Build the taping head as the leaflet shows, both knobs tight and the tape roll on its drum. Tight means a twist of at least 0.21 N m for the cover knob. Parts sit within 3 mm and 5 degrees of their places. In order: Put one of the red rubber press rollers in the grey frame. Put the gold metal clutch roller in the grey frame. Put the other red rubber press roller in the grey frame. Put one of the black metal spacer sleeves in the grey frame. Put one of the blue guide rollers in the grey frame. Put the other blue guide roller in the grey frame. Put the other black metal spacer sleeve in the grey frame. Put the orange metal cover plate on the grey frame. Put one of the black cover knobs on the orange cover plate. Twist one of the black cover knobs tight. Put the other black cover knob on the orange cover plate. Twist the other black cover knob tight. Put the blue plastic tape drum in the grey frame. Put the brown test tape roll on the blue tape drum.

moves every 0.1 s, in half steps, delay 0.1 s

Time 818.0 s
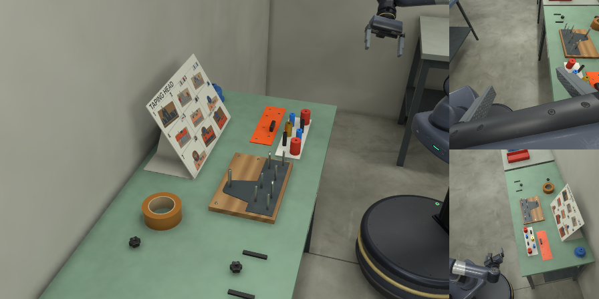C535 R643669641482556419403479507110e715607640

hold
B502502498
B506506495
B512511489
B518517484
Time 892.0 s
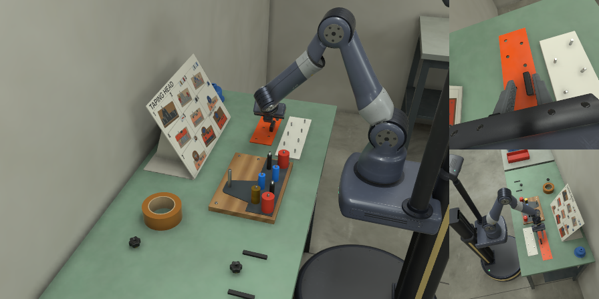C535 R546734635520572566596500471032e580623578

hold
hold
hold
hold
R504508505
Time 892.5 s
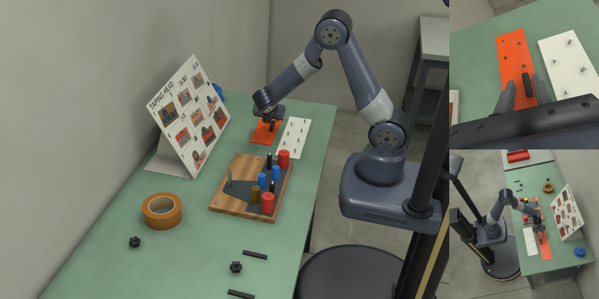C535 R546734636521572566596500471032e580623578

R506518512
R506530515
R506536515
R504532511
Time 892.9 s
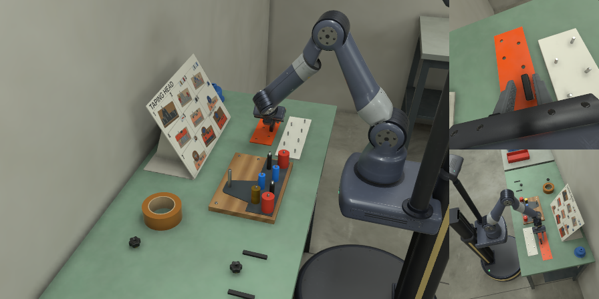C535 R547740638521572566596500471032e577626581

R504524505
R503512502
hold
hold
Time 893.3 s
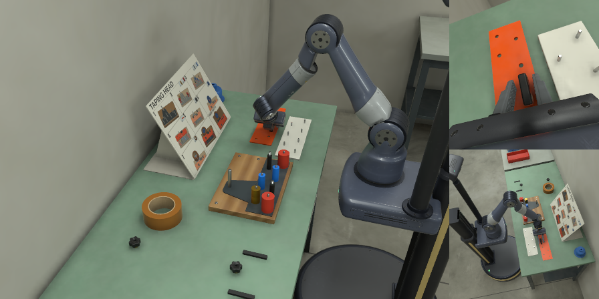C535 R548743639521572566596500471032e575628583

R501498498500500500468
hold
hold
hold
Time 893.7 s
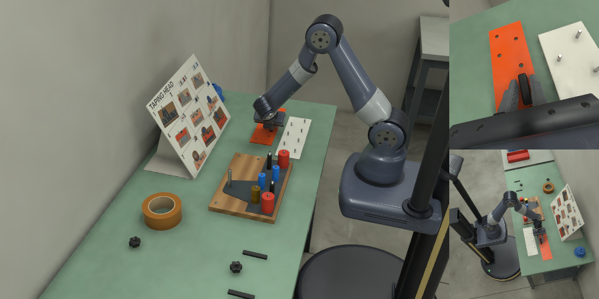C535 R548743639521572566596500471014e575628583

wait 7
R503498500
hold
hold
R502498501
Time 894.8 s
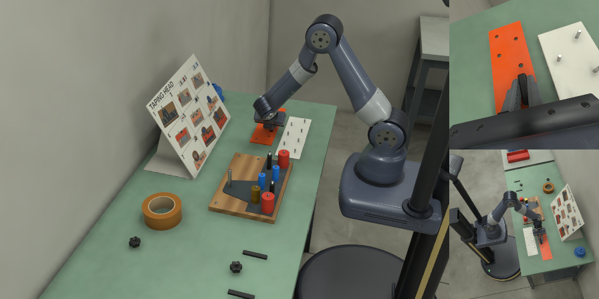C535 R548743639521572566596500471014e575628583

R502496501
R502482501
R501462498
R502432497
R500408493502496501500
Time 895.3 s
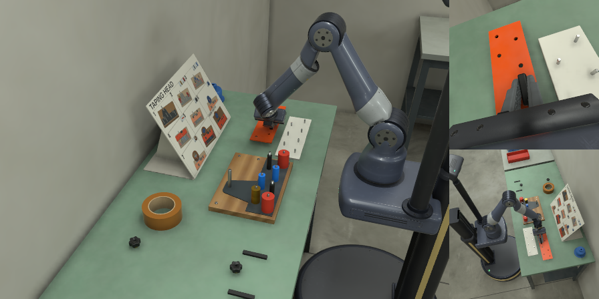C535 R548738639521572566596500471014e580624580

R490404480502474507500
R480416464502448511500
R475444453501436508500
R473470447502432504500
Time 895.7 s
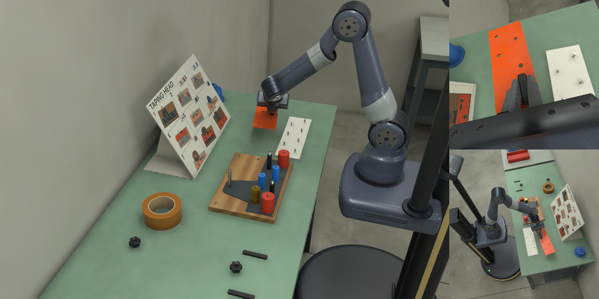C535 R545719633499572569600505497014e599612571

R472486444502432501500
R475494443498436499500
R476498442500436497500
R476498439501436498500
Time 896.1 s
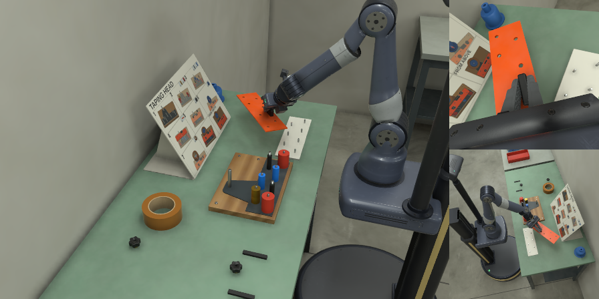C535 R538717619462572557585504552014e610609566

R478498440501438498500
R478498440501438498500
R479498439501438498500
R477498437501440498500
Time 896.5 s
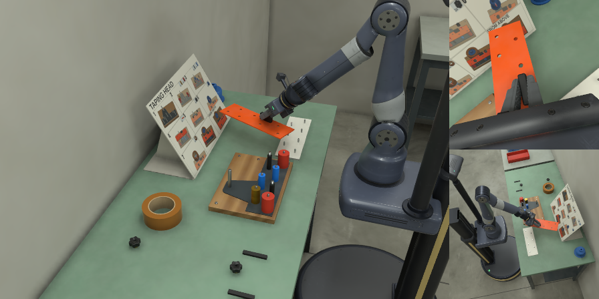C535 R534717607443573538558503582014e616608565

R480498437501440498500
R482498438500440500500
R482498438500438500500
R482498438502438501500
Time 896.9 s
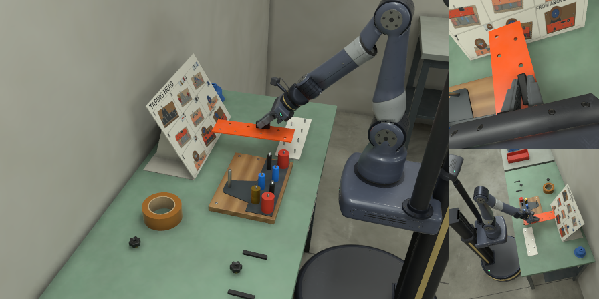C535 R530717593433573509515502599014e616608565

R485498438502438501500
R484498435500436500500
R486498436500436500500
R487498437499434502500
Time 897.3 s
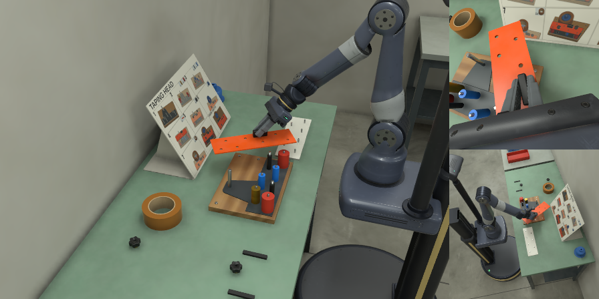C535 R526717577438574474461500592014e611609568

R490498437499432502500
R490498437499430502500
R490498437498428503500
R492498441498430503500
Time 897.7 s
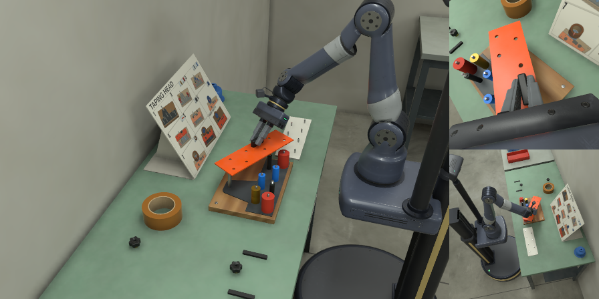C535 R525717564456573448424500565014e601612572

R495498454499442502500
R497500468499458502500
R499498484497478500500
hold
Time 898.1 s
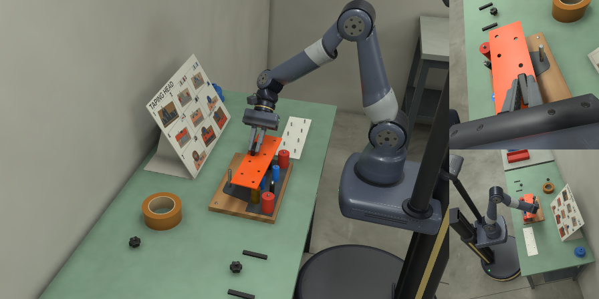C535 R524717555479572434405500531014e592615573

hold
R515500494
R527500485
R539500479
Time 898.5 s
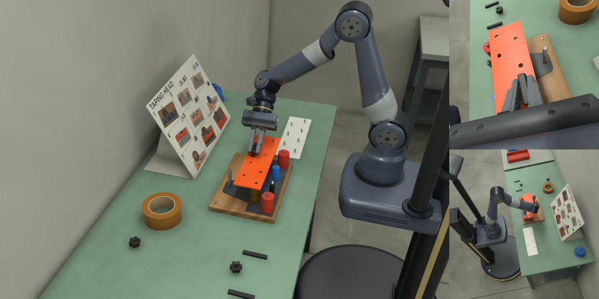C535 R525717554479572434405500530014e594614572

R543502477
R533508483498500499500
R517510491
R507508498
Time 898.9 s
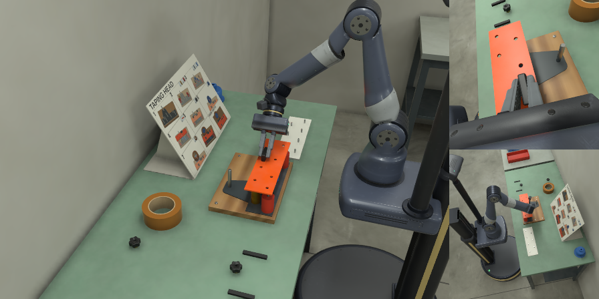C535 R532718550479572434405501530014e597613570

R503502500
hold
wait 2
R502498501
R502502501500498500500
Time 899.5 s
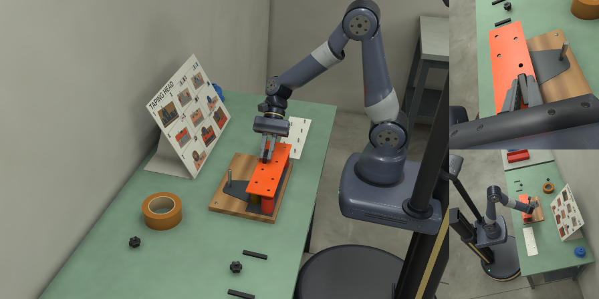C535 R533719550480572434405501530014e597613570

R502506501
R502508501
R502508501
R502508501
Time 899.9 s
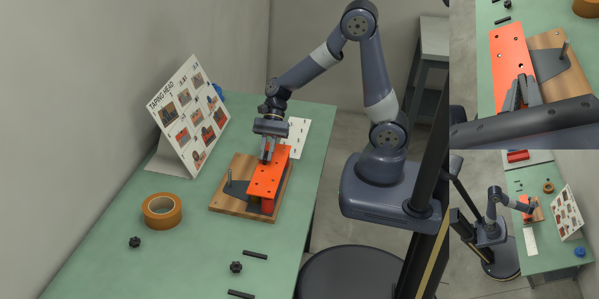C535 R533721550480572434404501529014e595614571

R502510501
R502510501
R502510501
R502506501
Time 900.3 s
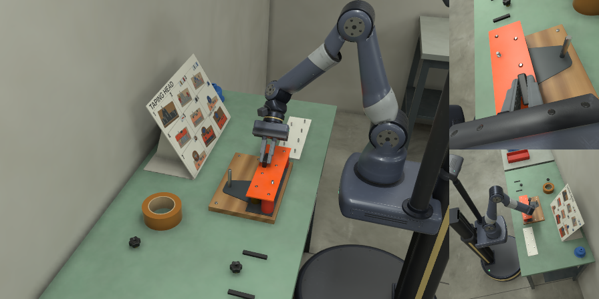C535 R533723550480572434404501529014e593615571

R502498501
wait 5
R500500500500500500510
R500500500500500500509
hold
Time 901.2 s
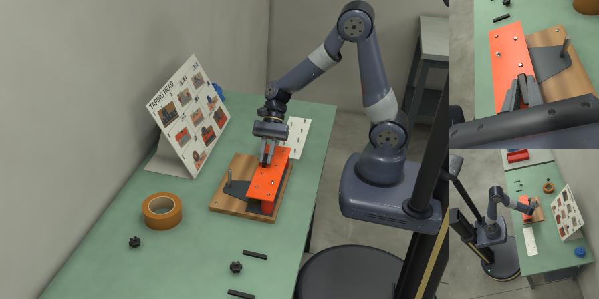C535 R533724550480572434404501529023e593615571

R503498500
hold
R503486502
R502470504
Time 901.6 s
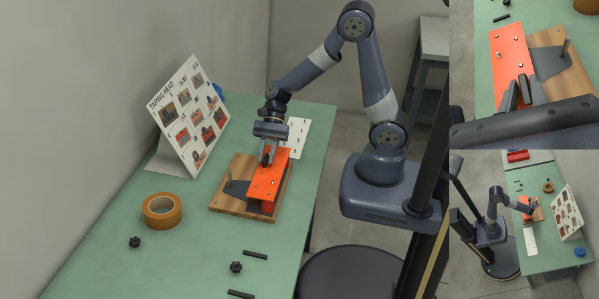C535 R533722550480572434404501529023e594614571

R498456489506482515500
R495452471514460531521
R491466453518444536500
R488486443519434535500
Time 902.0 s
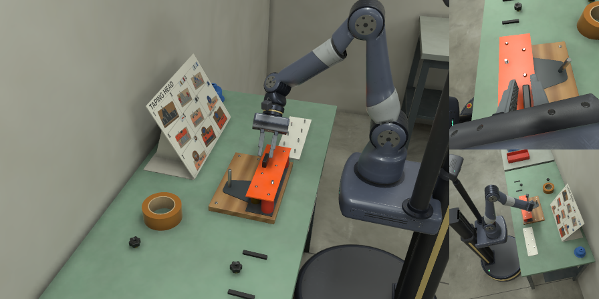C535 R531714544484575435402481503034e600612567

R489500439519428535500
R491502440517426533500
R491500440515428534500
R488500440513428533500
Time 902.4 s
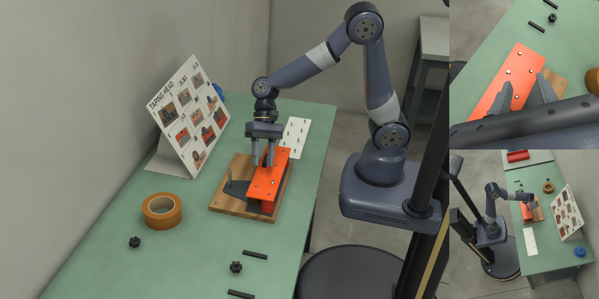C535 R529714531499581441424461448044e595613561

R488500440511428531500
R488500440510428533500
R486500442510428533500
R488500440510428533500
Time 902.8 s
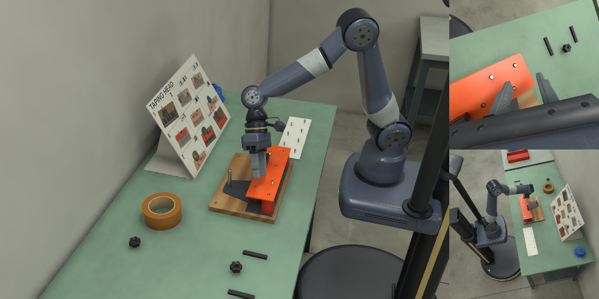C535 R525714518509587451473455415044e590616554

R486502439509428532500
R486500442507428530500
R485500443505430529500
R485500443505430529500
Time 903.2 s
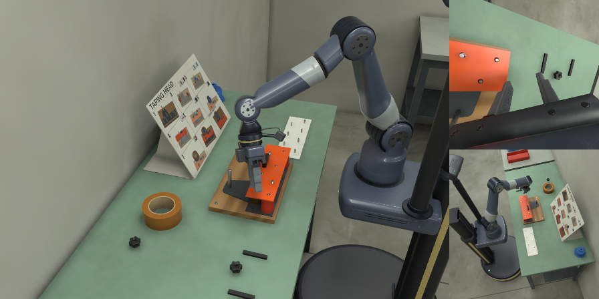C535 R522715505512592462531460414044e585619547

R485500441507430528500
R484500442507432528500
R484500442505432526500
R484498442506432525500
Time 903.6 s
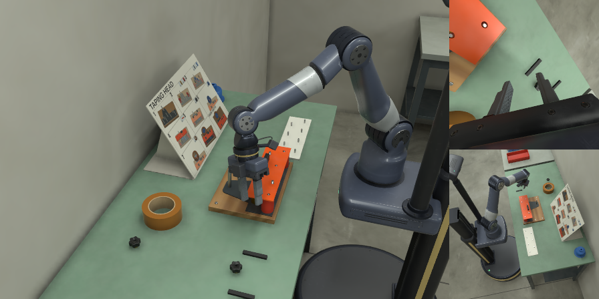C535 R518715492511596473578475442044e582623538

R484500442508432526500
R484502442508432526500
R484508442509436522500
R482516441510436520500
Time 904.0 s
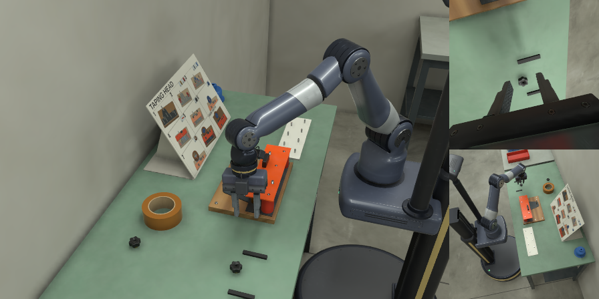C535 R514716479505598483599493488044e579628529

R484530442509436517500
R484546445512438514500
R484566448514442511500
R487578455514450505500
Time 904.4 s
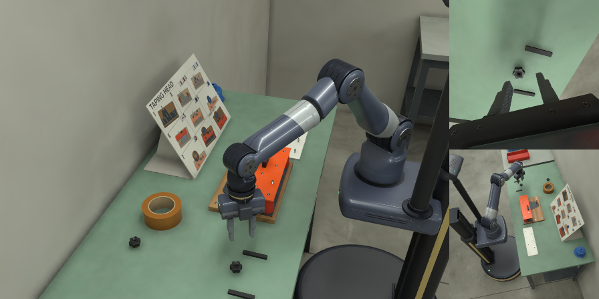C535 R509726466500600494594502535044e573639517

R491568468510464503500
R496546482506478502500
R499522492503488502500
hold
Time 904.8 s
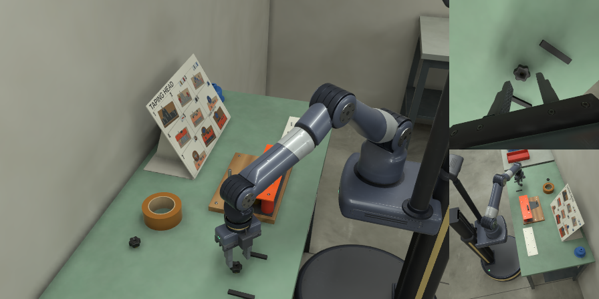C535 R508737461500600500585500553044e570648511

hold
hold
hold
R499506504
R497514508
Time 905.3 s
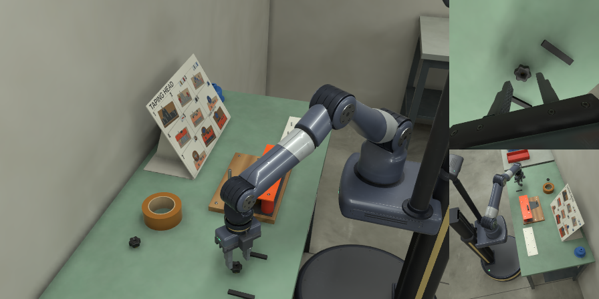C535 R508738461500600500585500553044e569648511

R496524509
R497530508
R499526504
R502518501
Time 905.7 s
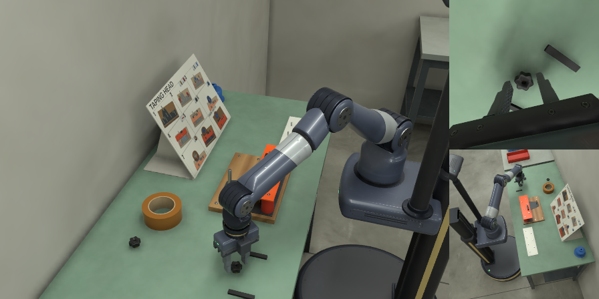C535 R507744462500600500585500553044e568651510

R502510501
hold
hold
R502496501500500500460
R502498501500500500460
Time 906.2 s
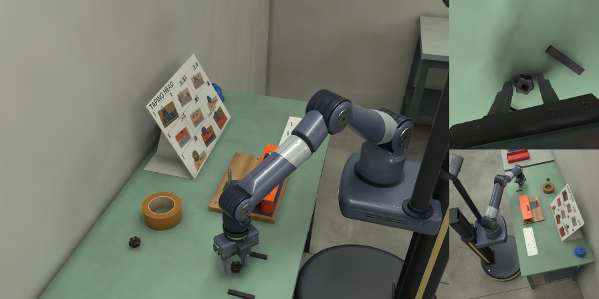C535 R507745462500600500585500553039e568651510

R502498501500500500460
R503498502500500500466
hold
R502498501
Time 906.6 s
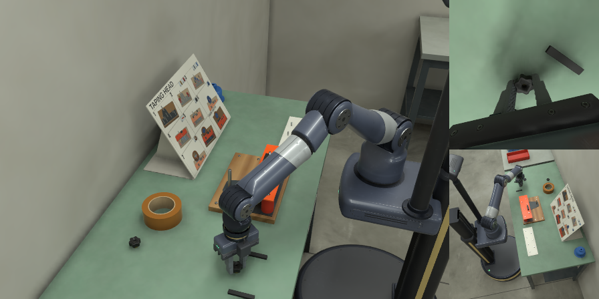C535 R507745462500600500585500553030e568651510

hold
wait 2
R502482501
R502462501
R502434501
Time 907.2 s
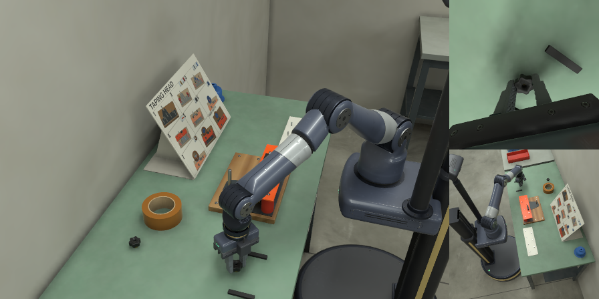C535 R507742462500600500585500553030e568650511

R503410502
R504398508500498500500
R508398519500492500500
R518414542500482500500
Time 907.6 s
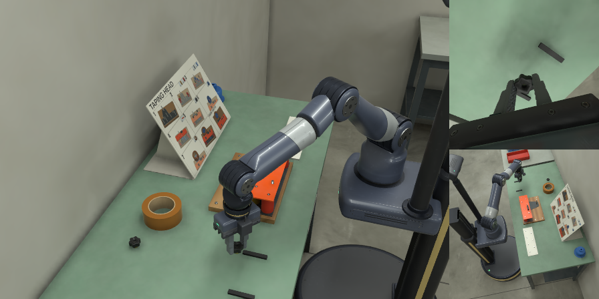C535 R507721464500600500584500555030e573641515

R530436563500472500500
R536464575500468500500
R537484581500464500500
R537496584501464498500
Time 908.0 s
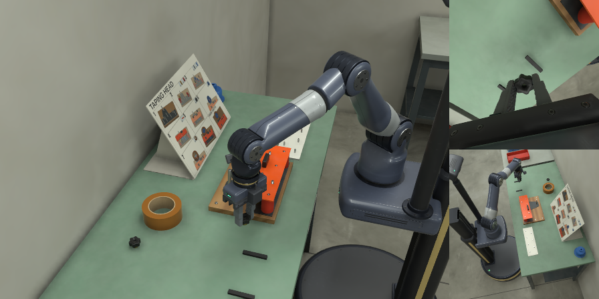C535 R515712481500600499566501575030e581628525

R538498582501464498500
R540500583502464501500
R538498582502464501500
R537498584500464500500
